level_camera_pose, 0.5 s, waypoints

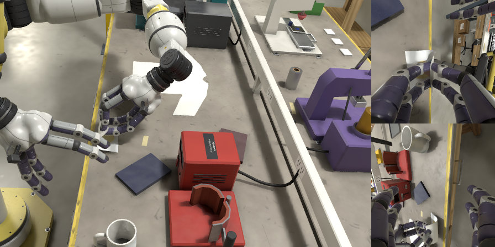R -243 842 751, 64 77 5, -76 64 -6, 202, tips 29 -117 235, 29 117 235, -29 117 235, -29 -117 235. L -187 883 1014, -69 71 -14, -72 -70 -5, 0, tips 29 4 232, 29 -13 237, -29 -11 236, -29 7 233. Camera 1842, 8 64 76, 99 -12 0
R439710438564577505424564494202t500500500i500500500m500500500r500500500 L453721504431571486428430495000t500500500i500500500m500500500r500500500

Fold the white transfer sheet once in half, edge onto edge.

L459725504427567486433426495001t500479489i500540478m500538479r500468483
